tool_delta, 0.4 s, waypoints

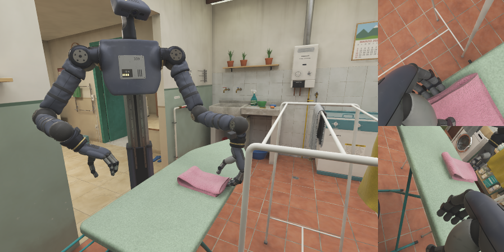R -349 351 725, 8 100 2, 96 -8 27, 50, tips 15 14 124, 21 80 126, 4 79 126, -12 80 122, -28 82 109. L 136 395 738, -62 77 15, -65 -61 45, 46, tips 15 -16 124, 20 -78 125, 4 -77 126, -13 -78 121, -27 -80 109. Camera 1323, -1 23 97, 100 3 0

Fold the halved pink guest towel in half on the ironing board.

R500500500500500500499t500500500i500501500m500500500r500500500l499499500 L506496476514490503501t500500500i501501500m500500500r500500500l500500500
